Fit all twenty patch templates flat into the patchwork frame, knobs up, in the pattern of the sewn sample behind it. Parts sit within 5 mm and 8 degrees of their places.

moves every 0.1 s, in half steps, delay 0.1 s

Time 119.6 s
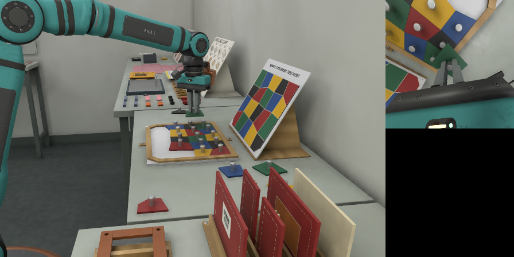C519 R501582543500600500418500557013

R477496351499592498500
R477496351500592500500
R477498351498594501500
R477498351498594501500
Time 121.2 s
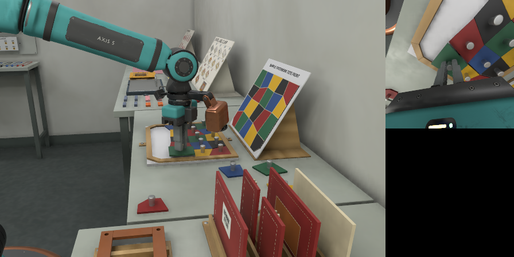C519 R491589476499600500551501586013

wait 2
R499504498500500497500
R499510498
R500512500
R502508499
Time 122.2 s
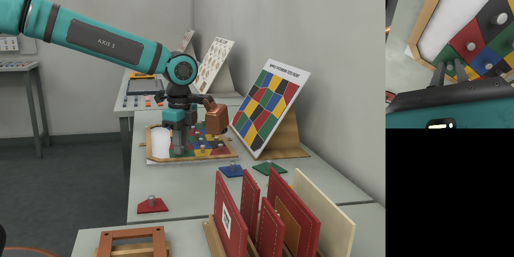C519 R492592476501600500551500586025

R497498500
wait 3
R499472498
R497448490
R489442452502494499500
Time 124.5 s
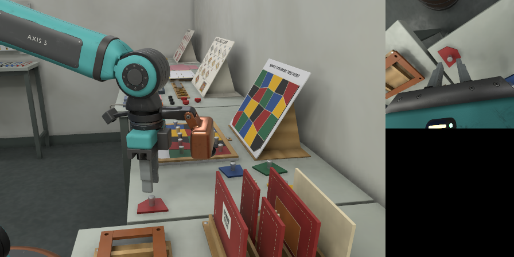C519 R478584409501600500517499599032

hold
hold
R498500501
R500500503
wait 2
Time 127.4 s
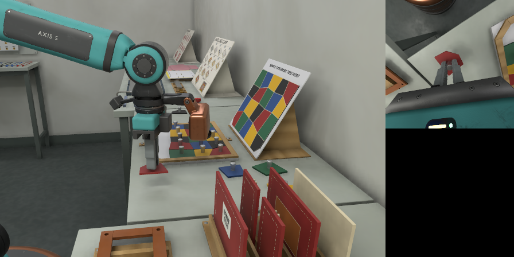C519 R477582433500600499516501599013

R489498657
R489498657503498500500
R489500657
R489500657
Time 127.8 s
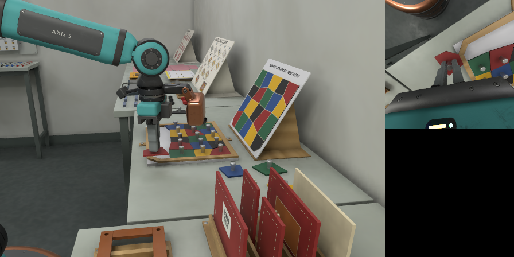C519 R475582459500600499515501599013

R489500657503498500500
R489498657
R489498657
R489500657503498500500
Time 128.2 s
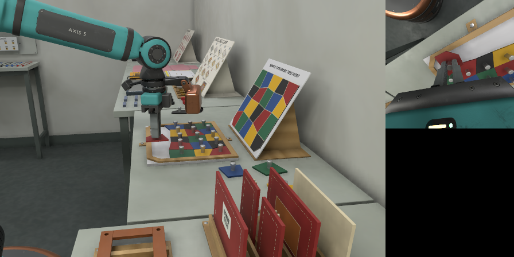C519 R474582485500600499514500599013

R489498657
R490500655
R489500654500498500500
R490508643
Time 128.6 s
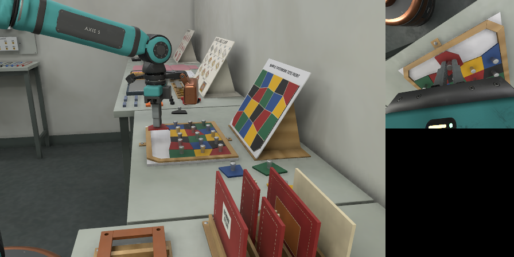C519 R472582510500600500513500599013

R490518624
R493530580
R496536542503500500500
R497532513
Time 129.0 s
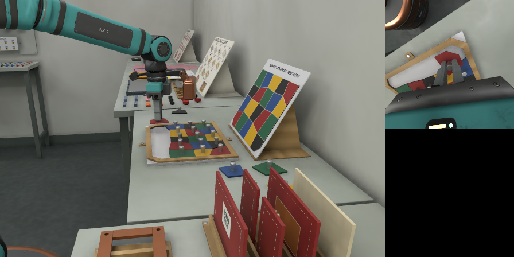C519 R471585531500600499512501599013

R498522501
R499512498
hold
hold
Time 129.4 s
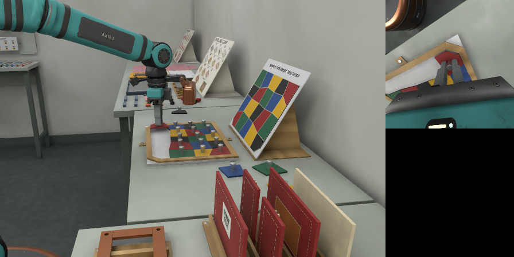C519 R471589533500600500512500599013

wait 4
R497496497
hold
hold
R499504498
R499510498
R497510500
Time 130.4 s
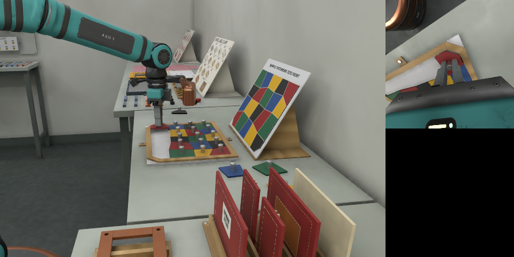C519 R471590533500600500512500599013

R496506501
R496502501
R497500500500502500519
hold
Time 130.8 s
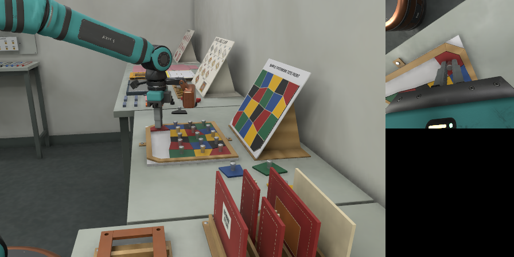C519 R470592533500600500512500599013

hold
hold
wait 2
R499470498
R504448492
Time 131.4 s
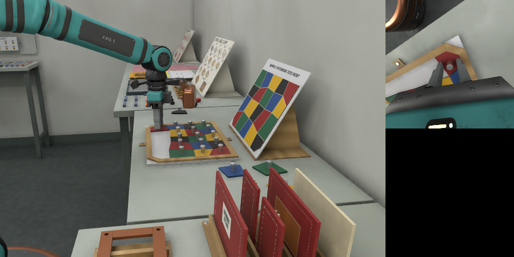C519 R470592533500600500513500599032

R525442461
R549458424500502500500
R570478393502506499500
R579490379500506500500
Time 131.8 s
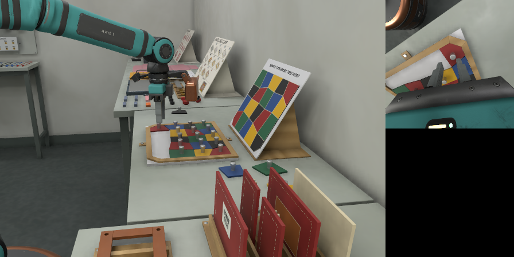C519 R474584528500600500513500599032

R582494376499506498500
R584496375499506498500
R584498375499506498500
R584498372499508498500
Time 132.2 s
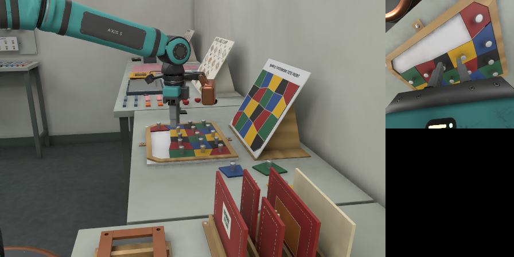C519 R488583509500600501516499599032

R582498373
R584498375499506498500
R584498375499506498500
R588500377499508498500
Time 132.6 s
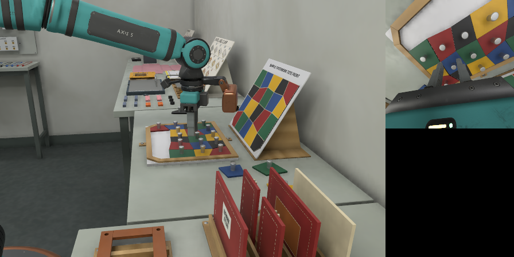C519 R502583488500600501520499598032

R593498380
R598498386497506500500
R609500396497506500500
R616500408497508500500
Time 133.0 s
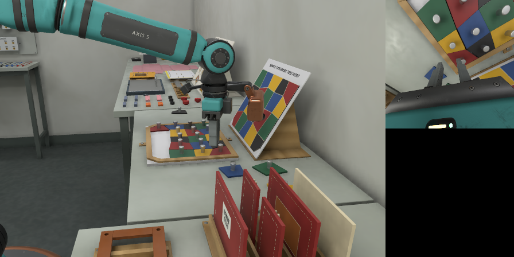C519 R517583469500600501524499597032

R625500426499506498500
R629500446499506498500
R617500469
R592500487500504500500
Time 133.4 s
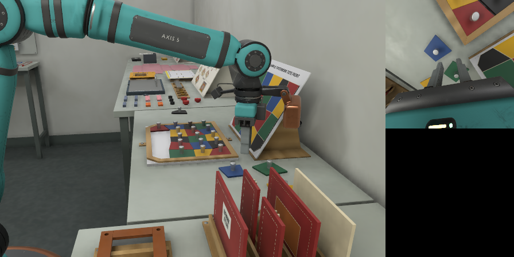C519 R537584456500600500528500596032

R556500496
hold
hold
hold
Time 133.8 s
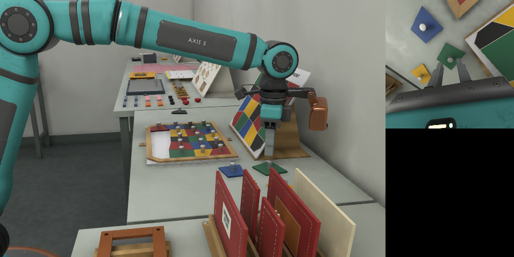C519 R549584454499600500529500596032

hold
R500526500
R498552501499502498500
R497560500
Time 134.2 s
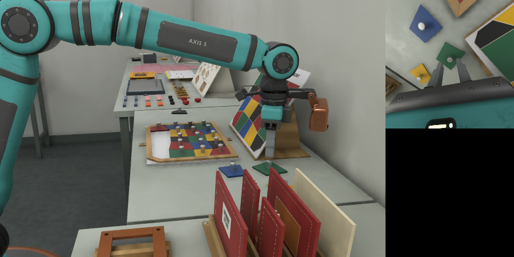C519 R550586454500600500529500596032

R497546500
hold
R499508498
hold
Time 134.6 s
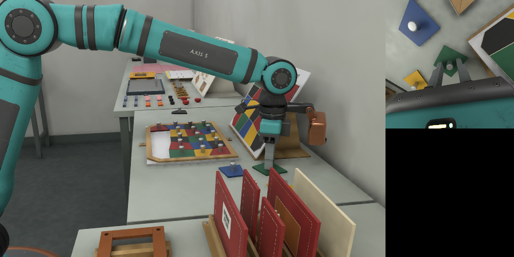C519 R550594454500600500530500595032

R499498498502500499468
hold
hold
hold
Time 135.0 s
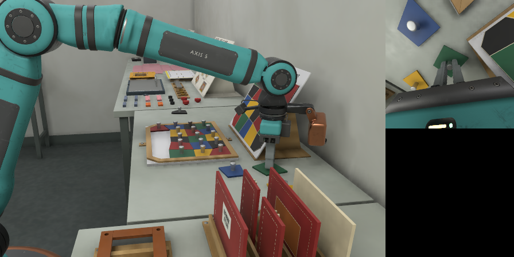C519 R550594454501600500530500595013

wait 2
R496470498498498501500
R487444497
R458428499498502501500
R421434505500506500500
